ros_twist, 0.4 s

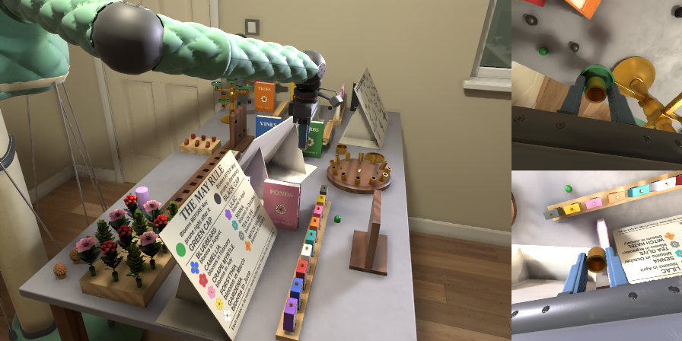R 748 -572 297, 0 0 -100, -65 -76 0, 27. L 979 498 168, -1 0 -100, -40 -92 0, 35. Base. Camera 208 -1458 750, 36 81 -47, 92 -40 0

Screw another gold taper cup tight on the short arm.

right_twist: {linear: {x: 0.000, y: 0.000, z: 0.000}, angular: {x: 0.00, y: 0.00, z: 0.00}}
right_gripper: {position: 0.017}
left_twist: {linear: {x: -0.001, y: 0.000, z: 0.002}, angular: {x: 0.00, y: -0.01, z: -2.07}}
left_gripper: {position: 0.017}
cmd_vel: {linear: {x: 0.000, y: 0.000}, angular: {z: 0.000}}
